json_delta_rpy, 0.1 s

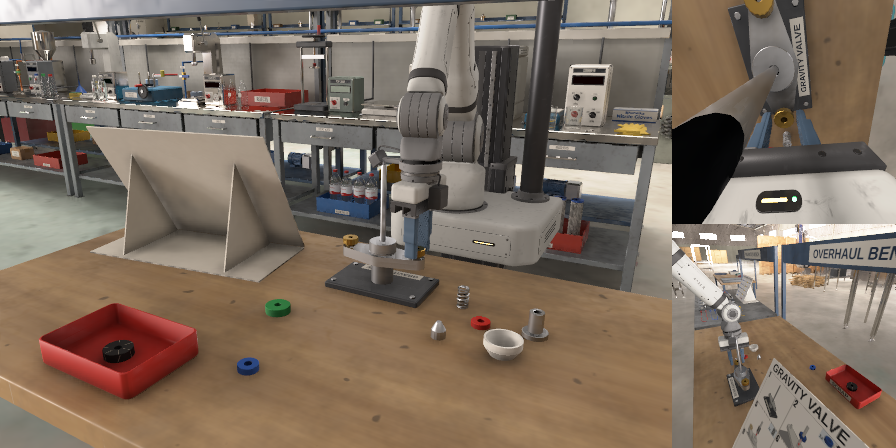R 456 80 87, 0 0 -100, -100 7 0, 35. Base. Camera 1275 421 420, -81 -50 -31, -52 85 -1

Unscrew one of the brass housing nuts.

{"arm": {"position": {"x": 0.0, "y": -0.9, "z": -0.2}, "rotation": {"roll": 0.0, "pitch": 0.0, "yaw": -10.0}}}
